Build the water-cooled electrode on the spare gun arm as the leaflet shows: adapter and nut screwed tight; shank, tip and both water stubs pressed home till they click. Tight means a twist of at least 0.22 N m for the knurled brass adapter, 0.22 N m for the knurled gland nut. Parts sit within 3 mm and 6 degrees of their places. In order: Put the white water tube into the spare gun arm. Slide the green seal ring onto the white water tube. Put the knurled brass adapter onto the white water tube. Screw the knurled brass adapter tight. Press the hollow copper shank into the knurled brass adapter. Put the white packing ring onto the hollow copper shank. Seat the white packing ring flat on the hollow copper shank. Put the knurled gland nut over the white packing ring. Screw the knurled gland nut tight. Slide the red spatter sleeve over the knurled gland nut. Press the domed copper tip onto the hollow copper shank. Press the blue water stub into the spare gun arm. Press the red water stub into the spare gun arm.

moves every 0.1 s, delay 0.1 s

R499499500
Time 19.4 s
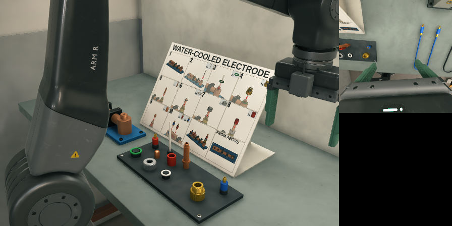C526 R559578395500600500575500434110e478480372

B501505500
B502518500
B504534500
R496499503 B505542501
B505540501
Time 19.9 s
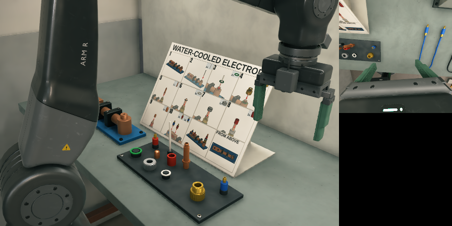C526 R552578402500600500575500434110e473480378

B504529500
B502513500
hold
hold
hold
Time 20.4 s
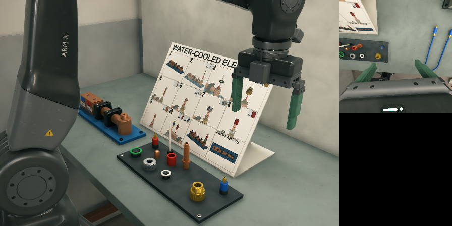C526 R546578410500600500575500434110e465480388

hold
hold
hold
hold
R489504511500501500460
R478509523500502500460
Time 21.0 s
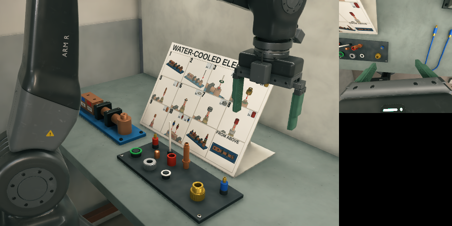C526 R546578410500600500575500434110e465480388

R470512532500503500460
R468512537500503500460
R469512539500503500460
R471512540501503500460
R469514540501504500470
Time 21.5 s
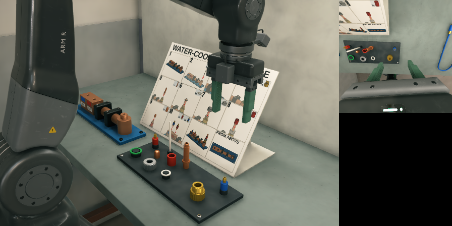C526 R531585427500600499571499430058e460480391

R466515539500504500500
R465515540500503500500
R467515541501503501500
R469515541501503501500
R470515540501503500500
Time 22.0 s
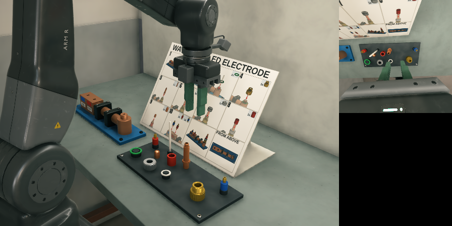C526 R513593449501600499567499426028e457481399

R471515538501503500500
R474515535501503500500
R483517524
R491518511500501501500
R497512503500501501500
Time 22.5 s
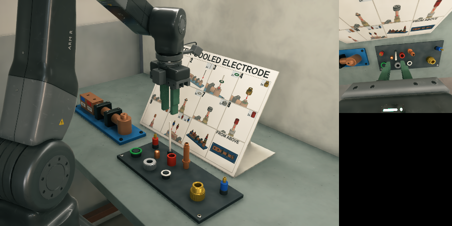C526 R498602468501600500563499422028e455484411

hold
hold
hold
hold
hold
R500499498
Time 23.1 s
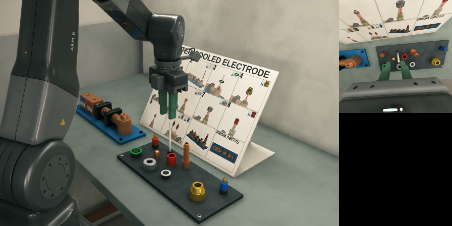C526 R498605469500600499562499422028e456485414

hold
hold
hold
R502501496
R504504493
R503513494
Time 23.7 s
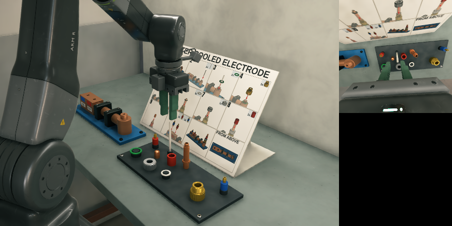C526 R499605468500600499562499422028e456485413

R500521497
R500523499
R501519499
R501510499
R500503499
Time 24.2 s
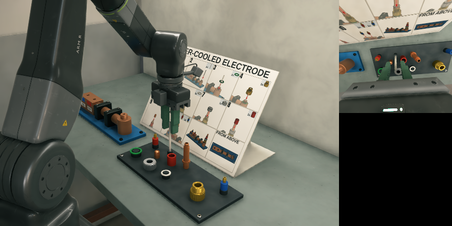C526 R499616467500600499562499422028e459488419

hold
hold
R500499499500500500472
hold
hold
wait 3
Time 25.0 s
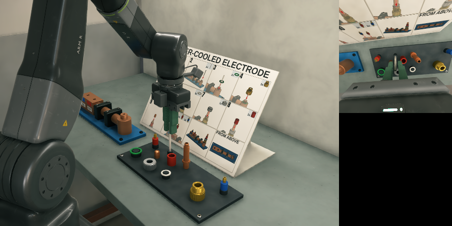C526 R499616467500600499562499422005e460489420

hold
hold
R500488499
R499476500
R495470503
R490469509
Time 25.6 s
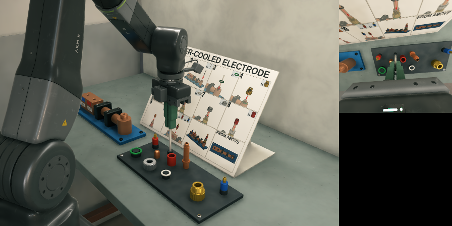C526 R499611467500600499562499422005e458487416

R481476518
R473484527
R469489533
R467491535
R466492535
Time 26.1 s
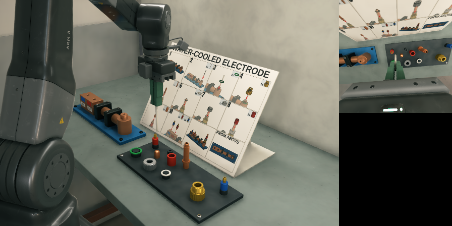C526 R488599479501600499562499422005e451485415

R466492535501499500500
R467491534
R469492533
R474494528
R480499522
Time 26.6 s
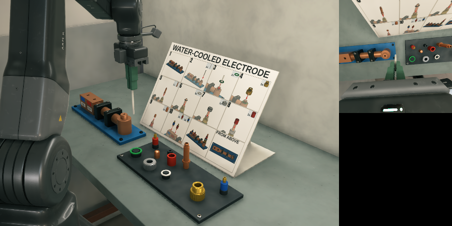C526 R471595496501600499563499422005e445488423

R488507512
R494513504
R498509500
hold
hold
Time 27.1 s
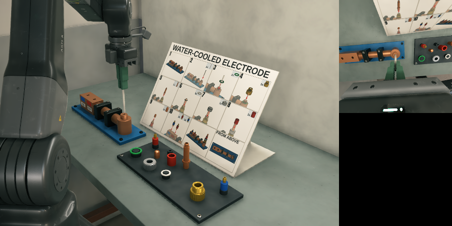C526 R463599505501600499563499422005e442491429

hold
hold
hold
R501499498
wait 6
R499500498
R498502498
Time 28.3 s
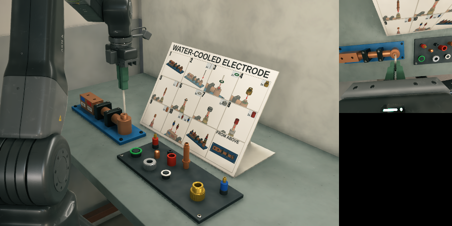C526 R463599505501600500563499422005e442491429

R498503499
R499504499
hold
R500502498
hold
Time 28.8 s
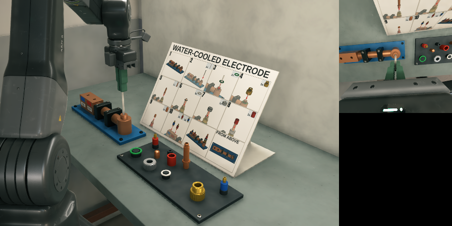C526 R462600505501600500563500422005e442491429

hold
R500506499
R500513499
R500515499
R499512499
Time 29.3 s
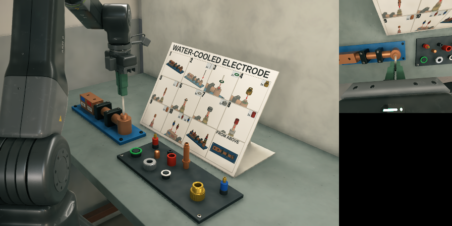C526 R462604505501600500563499422005e442492431

R499507499
R499502498
hold
hold
R500501499500500501519
hold
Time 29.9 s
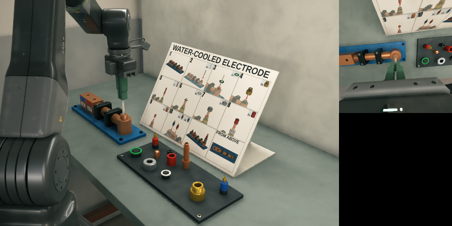C526 R462607505501600500563499422005e442493433

hold
hold
hold
R500498498
hold
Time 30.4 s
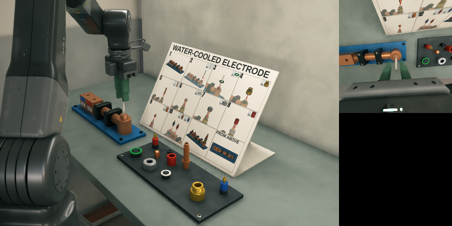C526 R462607505500600500563500422024e442494433

hold
hold
R500487498500500501500
R500474497499500502527
R501465494497500503500
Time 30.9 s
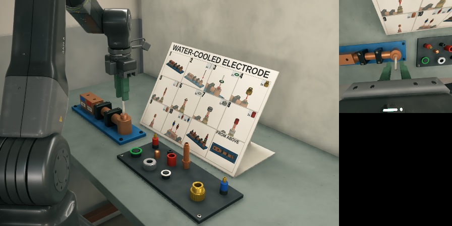C526 R462605505500600500563500422024e442493432

R502463492496500505500
R503475485495500507500
R505492477494500507500
R508510470494500507500
R510523464494500507500
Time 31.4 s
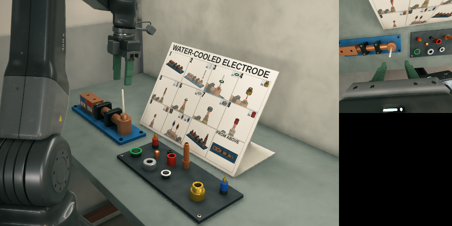C526 R464592498490599492563500422051e445489425

R512530461494500507500
R513532460495500507500
R513535461495500507500
R512537463495500506500
R508538471496500505500
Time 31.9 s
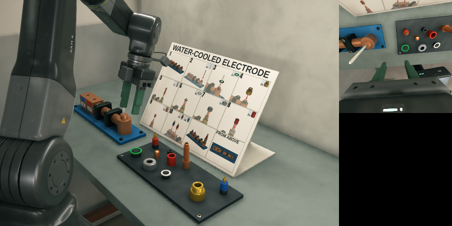C526 R470608478477595481563500422051e452491427

R505537478497500504500
R503532487498500502500
R502524495
R500513499
hold
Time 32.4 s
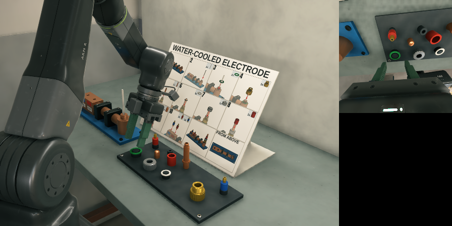C526 R474626469471593476563500422051e459498436

hold
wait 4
R499499499
hold
hold
hold
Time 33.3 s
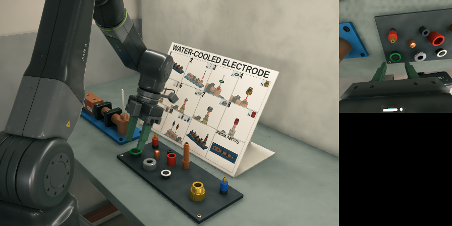C526 R473628469471593476563500422051e459498437

R501504499
R502510499
R502514499
R501514499
R500509499
hold
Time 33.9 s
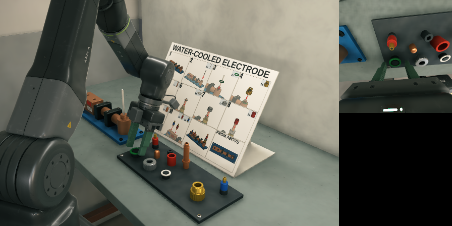C526 R474633469471593476563500422051e461502440

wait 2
R500499499500500500460
R500499499500500500460
R500499499500500500460
hold
R499499499500500500460
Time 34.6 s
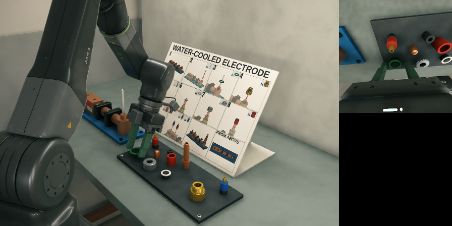C526 R474634469471593476563500422050e461502441

R499500499500500500490
R500500499500500500490
R500500499500500500490
hold
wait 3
R499486500
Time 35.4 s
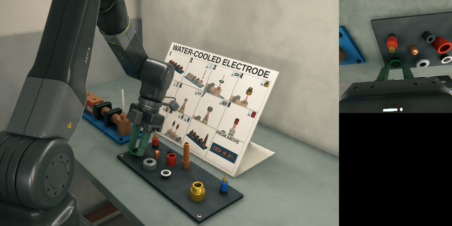C526 R474634469471593476563499422034e461502441

R499471501
R498459505
R496454511
R492454518
R489457525
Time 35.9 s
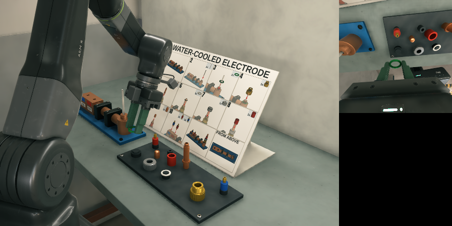C526 R473615473471593476563499422034e457495432

R488462533
R488466538
R486470539
R485474538
R487482534
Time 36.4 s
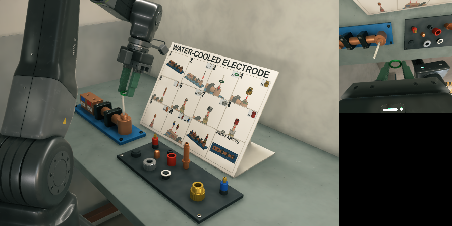C526 R465596492471593476563499422034e451494432

R490491529
R494506519
R497521510
R498530504
R499534499
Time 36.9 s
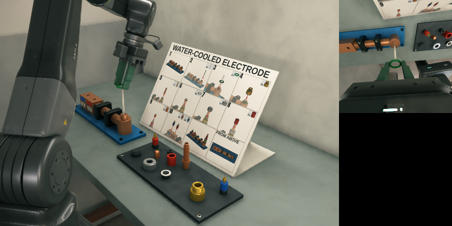C526 R461599504471593476563499422034e450500440

R500535498
R500534498
R500531498
R500524499
R500513499
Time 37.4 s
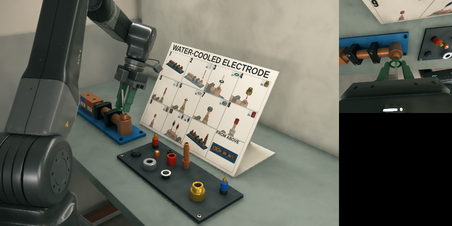C526 R461618504471593476563499422034e451506448

hold
hold
hold
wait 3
R502503498
R503506498
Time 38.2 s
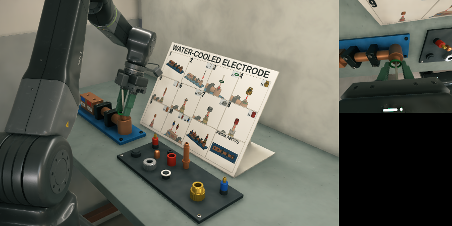C526 R461620504471593476563499422034e451508450

R502508498
R501507499
R501504499
hold
hold
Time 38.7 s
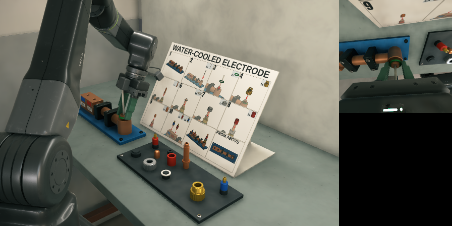C526 R462623504471593476563500422034e452509451

R501502499500500500514
R501502499500500500513
hold
hold
hold
hold
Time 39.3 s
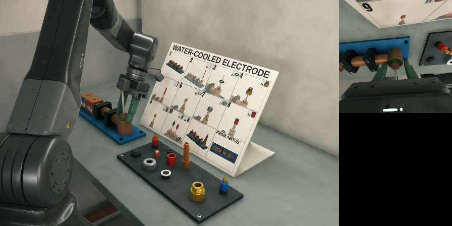C526 R462624504471592476563499422047e452510452

hold
hold
R501483499501499499500
R502467499501498499500
R501455497501497499500
R499451496501497499505
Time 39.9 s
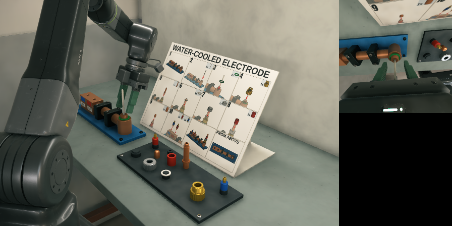C526 R463614504472593476564500423047e452506448

R500450496502496498500
R502455495502495498500
R507470488502495498500
R513487479502494497500
R520502467503493497500
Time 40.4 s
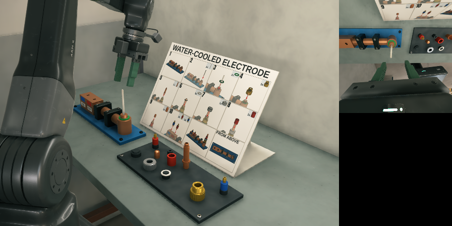C526 R465593500478595478571500429052e449496436

R525511459504492497500
R528515455504492497500
R527515454503492496500
R526514455504492496500
R525514456504492497500
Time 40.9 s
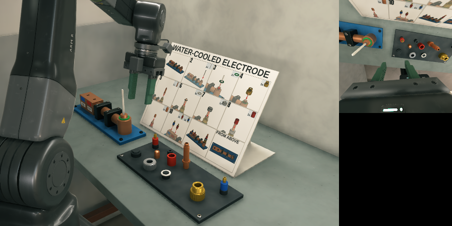C526 R479600478487597482580500441052e452489423

R525514456504492497500
R526514457504493497500
R527513456504493497500
R527512455504492497500
R528512456504492497500
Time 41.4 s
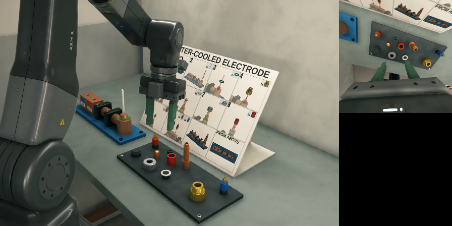C526 R494608455493599489588501453052e456484412

R528513457504492497500
R527513457504492497500
R526513457504493497500
R525513459504493498500
R522515462504493498500
